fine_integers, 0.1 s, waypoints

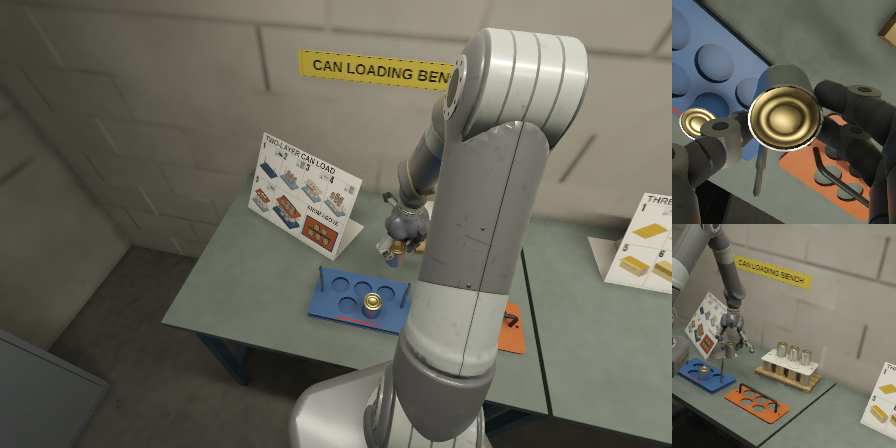R 472 -190 181, 0 -1 -100, 17 -99 0, 43, tips 0 -34 175, 30 31 177, 0 33 178, -30 108 170. Base. Camera 14 134 927, 62 -18 -76, -28 -96 0
47160,-18962,18053,31255,2630,-38,4283,0,-3350,17489,3034,3086,17737,0,3262,17758,-3034,10817,17021,0,0,0

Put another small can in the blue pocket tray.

46256,-13816,17699,31281,2777,-76,2845,0,-936,16715,3034,1248,17196,0,1183,17172,-3034,10917,16948,48,0,5
